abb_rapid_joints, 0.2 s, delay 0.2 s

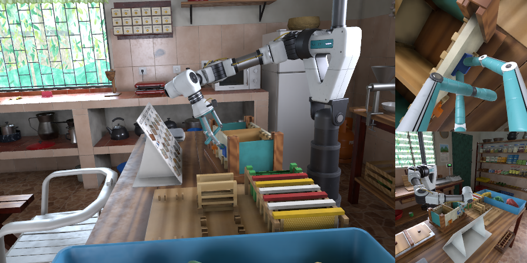R joints 70 36 -79 78 -80 94 -129, 475 -81 129, -39 24 -89, 90 -12 -43, 41, tips 0 53 154, 14 4 199, -12 4 200. Torso joints 419. Base. Camera 986 940 496, -36 -90 -26, -92 38 -4
MoveAbsJ [70.4,35.9,-79.3,78.0,-80.0,93.8,-129.3], vmax, fine, tool0;
g_MoveTo 40.7;
Set_thumb [0.0,53.3,153.9];
Set_index [13.5,3.8,199.4];
Set_middle [-12.1,4.2,200.3];
Set_torso [418.8];
Set_base [0.0,0.0,0.0];

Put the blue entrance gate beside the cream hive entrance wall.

MoveAbsJ [67.4,39.0,-77.2,79.4,-77.9,90.5,-134.1], vmax, fine, tool0;
g_MoveTo 39.6;
Set_thumb [0.0,53.4,153.8];
Set_index [9.5,8.8,199.4];
Set_middle [-10.6,8.5,198.8];
